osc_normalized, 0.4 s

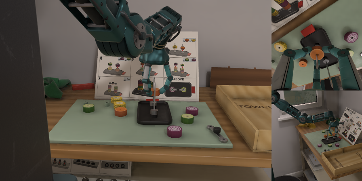R 610 -204 85, 0 0 -100, -87 -50 0, 35, tips 0 -25 152, 23 13 152, -22 13 152. Camera -232 -166 331, 96 3 -28, 3 -100 0

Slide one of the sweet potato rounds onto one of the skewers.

[0.000, -0.004, -0.060, 0.000, 0.000, 0.000, 0.74, 0.000, 0.000, 0.000, 0.000, 0.000, 0.000, 0.000, 0.000, 0.000]
